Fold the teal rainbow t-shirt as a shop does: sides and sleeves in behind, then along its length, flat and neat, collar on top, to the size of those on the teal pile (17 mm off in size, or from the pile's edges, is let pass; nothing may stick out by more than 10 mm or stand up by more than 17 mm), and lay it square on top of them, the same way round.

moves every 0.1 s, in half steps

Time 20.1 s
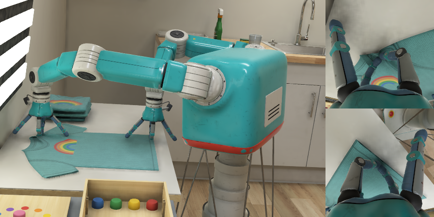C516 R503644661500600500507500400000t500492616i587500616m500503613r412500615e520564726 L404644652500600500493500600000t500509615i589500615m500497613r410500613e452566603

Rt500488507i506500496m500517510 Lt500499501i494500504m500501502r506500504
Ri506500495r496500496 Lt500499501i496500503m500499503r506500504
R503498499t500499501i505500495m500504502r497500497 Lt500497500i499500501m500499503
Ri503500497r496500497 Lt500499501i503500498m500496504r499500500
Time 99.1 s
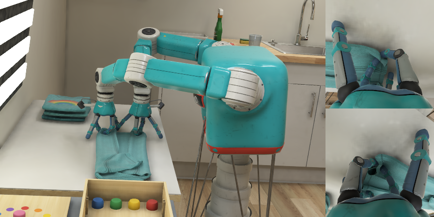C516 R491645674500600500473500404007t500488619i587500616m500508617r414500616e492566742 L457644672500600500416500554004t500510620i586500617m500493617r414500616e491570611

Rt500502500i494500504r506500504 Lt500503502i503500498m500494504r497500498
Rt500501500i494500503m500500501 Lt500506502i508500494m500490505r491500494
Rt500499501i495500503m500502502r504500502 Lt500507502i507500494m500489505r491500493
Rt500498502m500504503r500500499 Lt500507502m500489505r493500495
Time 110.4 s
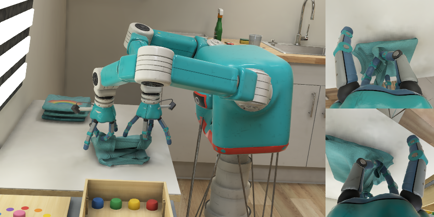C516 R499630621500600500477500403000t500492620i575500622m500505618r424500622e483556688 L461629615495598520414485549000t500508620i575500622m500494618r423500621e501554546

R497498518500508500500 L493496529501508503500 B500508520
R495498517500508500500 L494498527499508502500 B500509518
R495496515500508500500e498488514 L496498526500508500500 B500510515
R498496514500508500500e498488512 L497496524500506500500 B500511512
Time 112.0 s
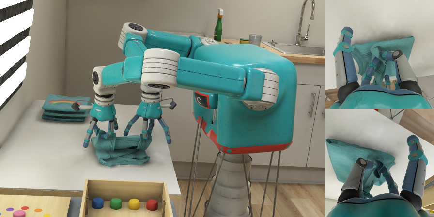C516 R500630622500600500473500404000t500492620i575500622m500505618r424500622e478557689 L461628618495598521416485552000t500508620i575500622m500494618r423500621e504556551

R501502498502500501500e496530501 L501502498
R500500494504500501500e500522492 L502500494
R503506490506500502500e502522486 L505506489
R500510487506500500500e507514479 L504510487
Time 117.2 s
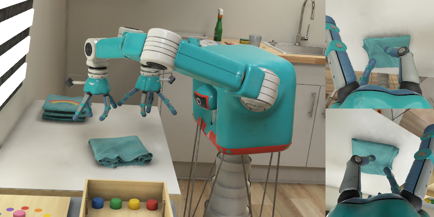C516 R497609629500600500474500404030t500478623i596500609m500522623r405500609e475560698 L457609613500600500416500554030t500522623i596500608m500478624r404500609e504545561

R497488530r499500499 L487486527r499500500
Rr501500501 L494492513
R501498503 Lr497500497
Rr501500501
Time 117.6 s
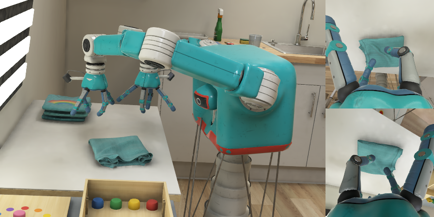C516 R496607634500600500473500404032t500477623i596500609m500522623r403500608e474559702 L454607618500600500416500554031t500522623i596500608m500478624r405500609e503545565

Lr499500499
R501500504 L501498504
R500502513500498500500 L496500513500496500500
R498506518500494500500 L492502525500494500500
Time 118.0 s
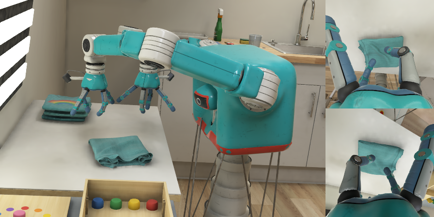C516 R495608635500600500473500404032t500477623i596500609m500522623r404500608e474560704 L454608620500600500415500553031t500522623i596500608m500478624r404500608e503545566

R497508522500492500500 L489504528500494500500
R496512526500492500500 L489506530500494500500
R495514528500492500500 L490510532500492500500
R495518528500492500500t500501500m500499500 L489514534499490502500t500499500
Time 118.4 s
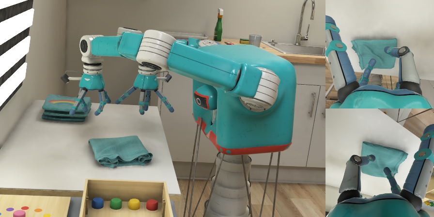C516 R494611641500600500479500402032t500477623i596500609m500522623r404500608e473562709 L451610626500600500413500549031t500522623i596500608m500478624r404500608e501548574

R495520528500492500500 L490518532499490502500
R494522527500490500500 L492520533500490500500
R490524526500490500500 L494522532500490500500
R490526524500492500500 L499526529499490502500m500501500
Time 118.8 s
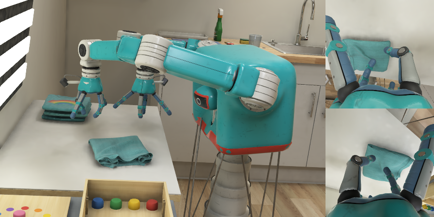C516 R493616646500600500486500401030t500478623i596500609m500522623r404500608e473566716 L449614633500600500409500542030t500521623i596500608m500478624r404500608e500552583

R491528522500494500500 L502528526499490502500
R490532520500494500500 L505528525500492500500
R490534520500494500500 L506530521500494500500
R490534518500496500500 L507534517500496500500
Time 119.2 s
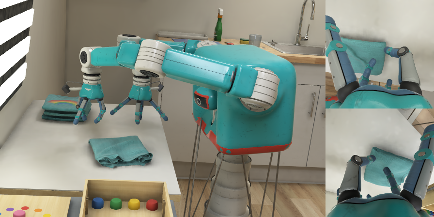C516 R490624651500600500491500400030t500478623i596500609m500522623r404500608e473571721 L449622639500600500407500536029t500521623i596500608m500479623r404500608e499557587

R489532515500496500500 L508534515
R490532512500494500500 L508534513500498500500
R491530510 L510536509500498500500
R493528510499498502500 L508532507
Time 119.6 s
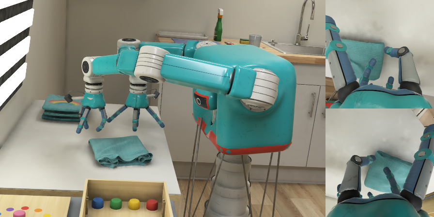C516 R488631654501600500494500400030t500478623i596500609m500522623r404500608e473575725 L451629641501600500406501534029t500521623i596500608m500479623r404500608e499561590

R493524508499496502500 L508528507499498502500
R496516505 L507518504
L506506502
hold
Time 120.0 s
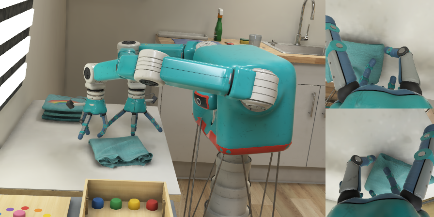C516 R486636655500600500496500400030t500478623i596500609m500522623r404500608e474577726 L452635642500600500406500533029t500521623i596500608m500479623r404500608e499563590

hold
hold
R502500501 L500500500
R502504501 L497504501
R501508503 L497508501
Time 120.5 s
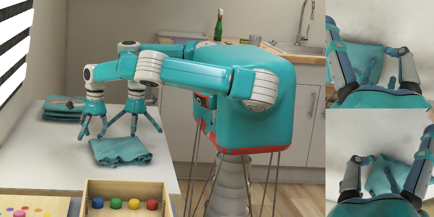C516 R486636655500600500496500400030t500478623i596500609m500522623r404500608e474578726 L452636642500600500406500533029t500521623i596500608m500479623r404500608e499564590

R501510503 L499508502
R503510503 L499510502
R503512503 L499512502
R501512503 L500512500
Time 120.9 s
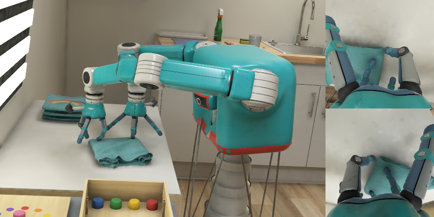C516 R486640656500600500496500400030t500478623i596500609m500522623r404500608e474579727 L451639643500600499406500533029t500521623i596500608m500479623r404500608e499566591

R500512500 L500512500
R502514501 L502512501
R502514501 L502512501
R502510501 L502510501
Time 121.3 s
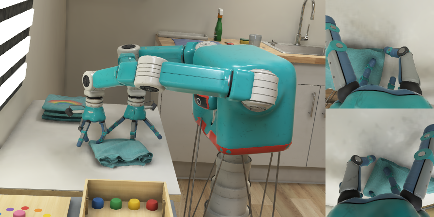C516 R486643656500600500496500400030t500478623i596500609m500522623r404500608e474581727 L451642643500600499406500533029t500521623i596500608m500479623r404500608e499568592

R502510501 L502510501
R501512503 L502512501
R501512503503500499500 L500514500
Lm500498501
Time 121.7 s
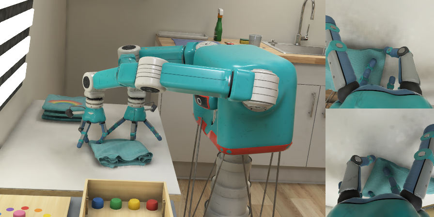C516 R487644655499600499496499400027t500478623i596500609m500519621r404500608e474582727 L451643643500600499406500533027t500521623i596500608m500481621r404500608e499569592

hold
Rm500503503 Lm500497502
Lm500497503
Rm500504504 L499510502502500501500m500496504
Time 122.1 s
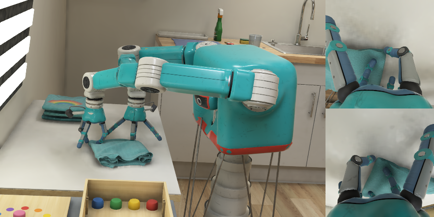C516 R486644655499600499496499400027t500478623i596500609m500519621r404500608e474582726 L451643643500600499406500533028t500521623i596500608m500480621r404500608e499569592

hold
R500510506503500499500m500505504 L500510500500500500500
R500510506496500499500 L497512501497498495500m500495504
R502510507492500500500m500506504 L497510501497498491500
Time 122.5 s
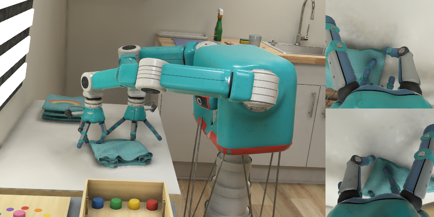C516 R486643655499600495496495400028t500478623i596500609m500519622r404500608e475583728 L451643643503600499406504533028t500521623i596500608m500480622r404500608e499570594

R502510507490500499500 L499510502498500493500
R501510504490500499500m500507504e505504523 Lm500495504
Lm500494504e499516496
Le499526491
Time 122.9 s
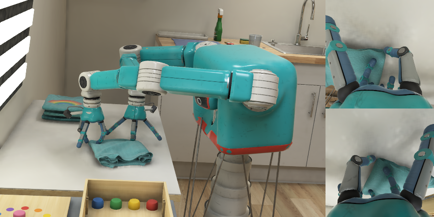C516 R486644655499599489496489401028t500478623i596500609m500520623r404500608e475583732 L451642643506600498406506533028t500521623i596500608m500480623r404500608e500573596

R501508503 Le499532489
Rm500508504 Le501534490
Rm500508503 Lm500493503e500536494
Rm500508503 Le502536494
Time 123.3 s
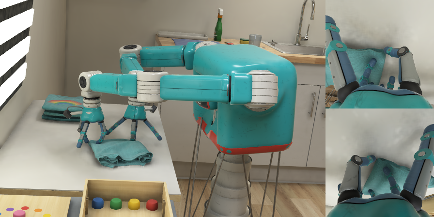C516 R487644655499599489496489401028t500478623i596500609m500520623r404500608e476583732 L451642643506600498406506533028t500521623i596500608m500480623r404500608e500578595

Rt500503500m500503502 L502512501500500500500t500497500m500498502e503534497
Rt500504499i499500501m500495499r501500501 L502512501499500497500t500496499m500505499r501500501e506524508
R500510500t500503500i501500500m500498500r500500499 L502512501498500493500t500498500m500502500r499500500
R501510498t500504498i500500501m500494498r501500500 L502510501t500496498m500506498r500500501
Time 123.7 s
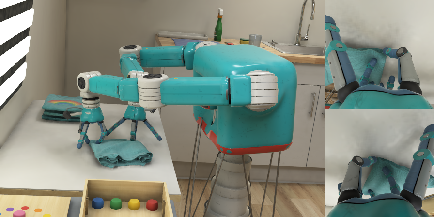C516 R486644655499599489497489401022t500482623i597500608m500517622r405500609e475583732 L452643643510599497406510533022t500519623i596500608m500483621r403500608e501582597

Rt500511494i497500503m500484492r503500503 L502508501t500485493i498500502m500520490r504500503
R502508501t500504501i500500499m500503502r499500499 L504508499t500476485i495500504m500531478r505500505
R503506499504500499500t500507497i499500501m500492496r501500501 L503506499501500504500t500477483i494500505m500531475r505500504
R503502499507500498500t500516490i497500503m500479487r503500502 L503502499t500482487i495500504m500525480r505500504
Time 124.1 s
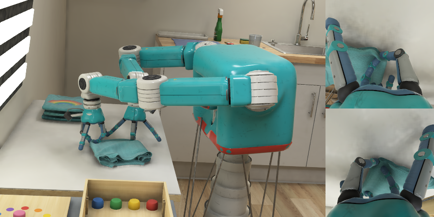C516 R486644654499600490496490401008t500489621i595500610m500510618r407500611e475583731 L452644643508600497406509533001t500509618i592500612m500494616r409500613e501583595

R503504497507500498500t500525481i495500504m500469476r504500504 L503502497501500504500t500482487i495500504r505500504
Rt500519485i495500504m500475480r504500503 Li495500504r506500504
R502500501t500519486i495500504r504500503 Lt500480486i494500504m500525480r506500504
Ri494500504m500476480r504500503 L503502499t500479485m500526479r506500504
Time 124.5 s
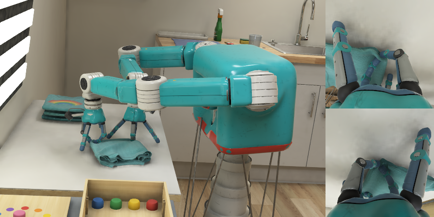C516 R486645654500600493497493400000t500492619i589500614m500505616r412500616e475583729 L452644643507600497406507533001t500509619i585500617m500494616r415500617e500583593

Rt500520485m500475480r504500503 Lr506500503
Rt500521484i495500503r502500501 Lt500478484i497500502m500527478
Ri494500503m500474479 Li496500502r503500502
Rt500522483i494500503m500474478 Lt500478483r504500502
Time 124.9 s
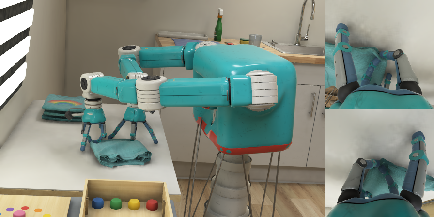C516 R486645654500600493497493400000t500492620i582500619m500505617r418500619e475583729 L453643643507600497406507533001t500509620i581500620m500494617r420500620e500583593

Ri495500503r498500499 Lm500528476
R503496499502500501500t500523482i495500503m500473477 L501498498501500503500i497500501r501500500
R503490499i496500502 L501492496i497500501r501500500
R503482497504502499500i498500501m500473476 L501484496501500503500t500477482i497500501r501500500
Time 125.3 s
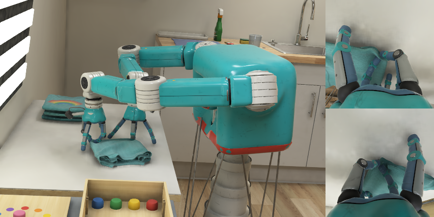C516 R486644654499600493497493400000t500492621i577500622m500505618r416500618e475582728 L453643642506600498406506533001t500509621i578500621m500495618r423500621e500582591

R504474499506502500500 L501476496501500504500i497500501
R505472497506500500500t500523481i499500500m500473475 L501470496502500507500
R503472497506500500500i499500500 L501470496m500528475
R503474497504500499500 L503474499501500504500
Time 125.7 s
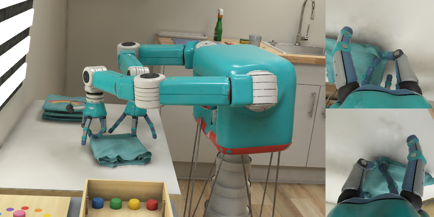C516 R487638653500600499496499400000t500493621i575500622m500505618r415500618e474579725 L452637641502600499406502533001t500509621i575500622m500495618r424500622e499580587

R503478499504500499500 L503480499501500504500
R503486499 L501486498501500503500
hold
R502496501
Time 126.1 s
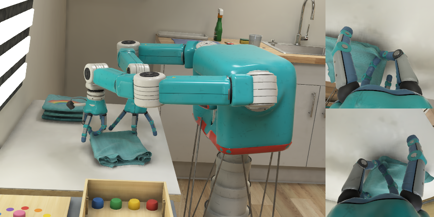C516 R487636653500600500496500400000t500493621i575500622m500505618r415500618e473577724 L452635641500600500406500533001t500509621i575500622m500495618r424500622e498578585

hold
hold
L502498501
R502496501 L502496501
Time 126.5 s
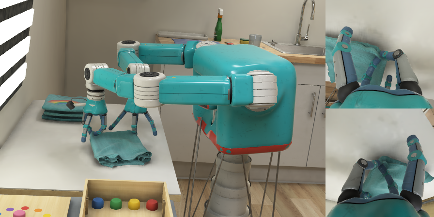C516 R487635653500600500496500400000t500493621i575500622m500505618r415500618e473577724 L452635641500600500406500533001t500509621i575500622m500495618r424500622e498578585

R501488498499500502500 L501486498501500503500
R501478496499498504500 L499476496503498505500
R501472496498498506500 L499472496502498507500
R499468496498500508500 L499468496502500507500
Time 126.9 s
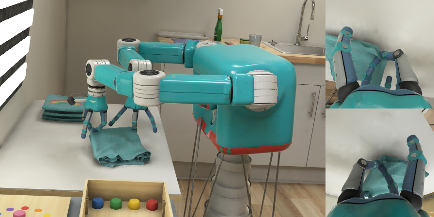C516 R487631653497600499497499400000t500493621i575500622m500505618r415500618e473574724 L452630641497600501405496532001t500509621i575500622m500495618r424500622e498576582

R499464496498500508500 L498462493502500507500
R500460494498498508500 L497458491502498507500
R500458494498498508500 L498458493502498507500
R498458493498500508500 L498458493502498507500
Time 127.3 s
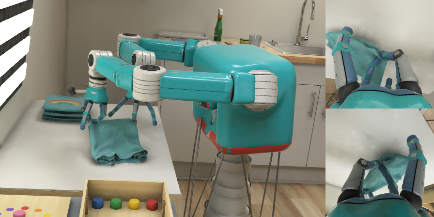C516 R486623651491600497498497400000t500493621i575500622m500505618r415500618e473569723 L451622639491600503405491531001t500509621i575500622m500495618r424500622e498572578

R498460493498500508500 L498460493502500507500
R500460494498498508500 L498460493502500507500
R499464496498498506500 L499464496502498507500
R499466496498500506500 L497466495502498507500
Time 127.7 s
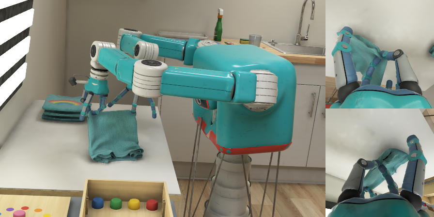C516 R485615650486599495499495400000t500493621i575500622m500505618r415500618e473564722 L450614638486599504406485530001t500510621i575500622m500496618r424500622e498568575

R501472496498500506500 L499472496502500507500
R501478496499498504500 L499478496
L501486498
hold
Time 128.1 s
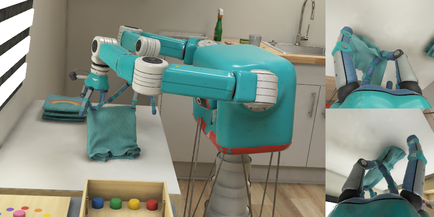C516 R485612649484599494499494400000t500493621i575500622m500505618r415500618e473562721 L450611637484599505406483530001t500510621i575500622m500496618r424500622e498566573

hold
hold
hold
R502496501
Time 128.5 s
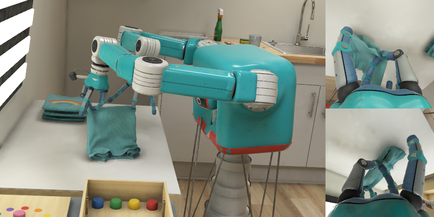C516 R485612649484599494499494400000t500493621i575500622m500505618r415500618e473562721 L450611637484599505406483530001t500510621i575500622m500496618r424500622e498565573

hold
hold
hold
hold
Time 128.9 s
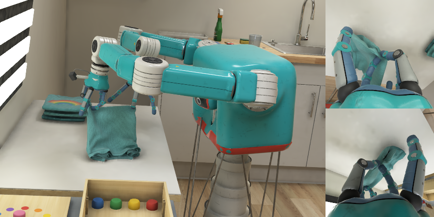C516 R485612649484599494499494400000t500493621i575500622m500505618r415500618e473562721 L450611637484599505406483530001t500510621i575500622m500496618r424500622e498565573

hold
hold
hold
hold
hold
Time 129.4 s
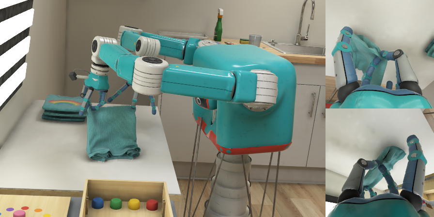C516 R485612649484599494499494400000t500493621i575500622m500505618r415500618e473562721 L450611637484599505406483530000t500510621i575500622m500496618r424500622e498566573

hold
hold
hold
hold
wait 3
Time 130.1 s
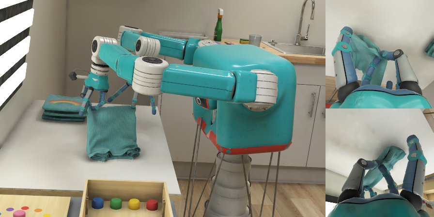C516 R485612649484599494499494400000t500493621i575500622m500505618r415500618e473562721 L450611637484599505406483530000t500510621i575500622m500496618r424500622e498566573

R502488501499500504500 L500488500501498504500
R500478500498500506500 L498478499502498507500
R497472501498498506500 L498472499503500509500
R497468501496498507500 L498468499503498511500
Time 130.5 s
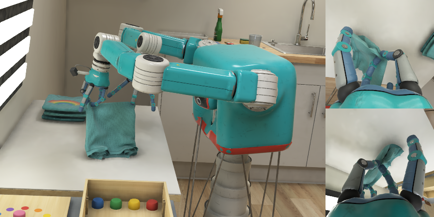C516 R484607649480598493501493400000t500493621i575500622m500505618r415500618e474559722 L449606637478597507407477529000t500510621i575500622m500496618r424500622e498564572

R497464501495498509500 L497464497502498513500t500476481
R496460501497498510500 L497460497504498514500
R496458501497498510500 L495458496504498514500
R495458503497498510500 L494456498504498514500
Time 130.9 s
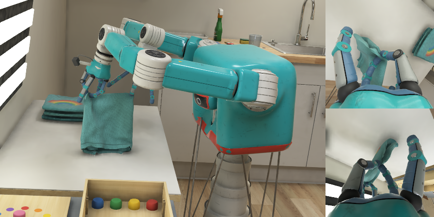C516 R482600649474596490502490400000t500493621i575500622m500505618r415500618e475555723 L448599636470595509409469527000t500510621i575500622m500496618r424500622e499560569

R495454503496498511500 L496454499503498516500
R495454503495498511500 L495456496505496516500
R496454501495496511500 L494456498505498516500
R496456501497496510500 L494456498503498516500
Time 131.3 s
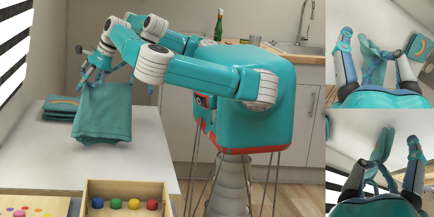C516 R480590649466593486506487401000t500493620i575500622m500505618r415500618e476550725 L446589636457590512414455524000t500510621i575500622m500496617r424500622e500556566

R495458503497498510500 L496456499504498514500
R495460503497498510500 L497460497504498514500
R497464501497498510500e509476505 L496464499502498513500
R498466499497498510500 L496468499503498511500
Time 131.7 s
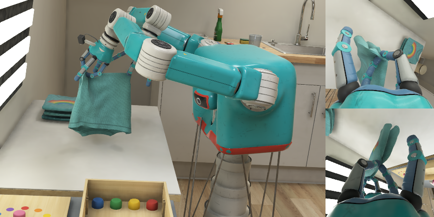C516 R479582650460590483508485401000t500493620i575500622m500505618r415500618e478545726 L445581636448585513418447521000t500510621i575500622m500497617r424500622e501552564

R497470501496498507500 L496470499503498509500
R497476501496500505500 L499476497502498507500
R499486502 L500486500
L500494500499500502500
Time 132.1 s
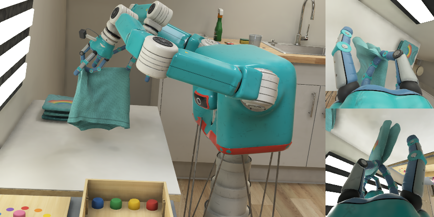C516 R478578650457588481509484402000t500493620i575500622m500505618r415500618e479542727 L444577635445582514420443520000t500510621i575500622m500497617r424500622e502550563

R504496501
L502496501
hold
hold
hold
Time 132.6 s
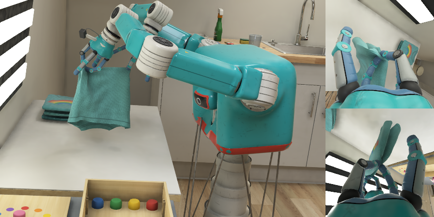C516 R478578650457588481509484402000t500493620i575500622m500505618r415500618e479542727 L444577635445582514420443520000t500510621i575500622m500497617r424500622e502550563

hold
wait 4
B499500499
B490500490
B476501474
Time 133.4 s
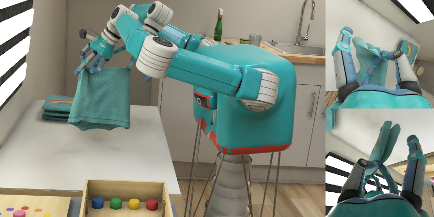C516 R479578651457589482508484402000t500493620i575500622m500505618r415500618e481542728 L445577636445582514420443520000t500510621i575500622m500497617r424500622e503550564

B464501460
L509492505 B459499456
R502498501 B464498456
B477497463
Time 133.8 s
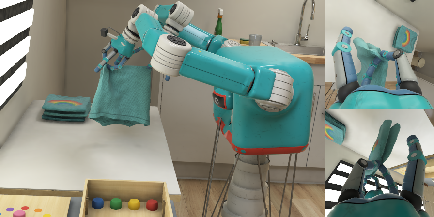C516 R497577661455588486499484401000t500493620i575500622m500504618r415500618e505542738 L462576651446582519423443528000t500510621i575500622m500497617r424500622e511550573

hold
hold
R499498496 L497498495
hold
